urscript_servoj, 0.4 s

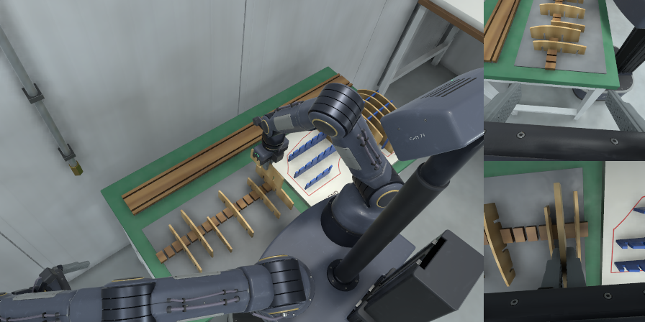R joints -58 50 -56 120 36 37 -12, 379 -121 138, 0 1 -100, -11 -99 -1, 5. L joints 54 49 8 48 10 109 -142, 395 510 211, -9 -76 -64, -99 11 0, 110. Torso joints 507. Base. Camera -22 465 1191, 37 -42 -83, -69 -72 5
servoj([-1.0186, 0.8750, -0.9860, 2.0903, 0.6259, 0.6482, -0.2043]) # right
rq_move(243) # right
servoj([0.9511, 0.8524, 0.1375, 0.8387, 0.1759, 1.9020, -2.4800]) # left
rq_move(0) # left
set_torso([0.507])
set_base([0.000, 0.000, 0.0000])

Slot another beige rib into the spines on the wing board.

servoj([-0.8697, 0.7243, -1.1129, 2.1454, 0.5041, 0.6399, -0.4020]) # right
rq_move(255) # right
servoj([0.9513, 0.8526, 0.1374, 0.8373, 0.1758, 1.9029, -2.4801]) # left
set_base([0.000, 0.000, -0.0001])
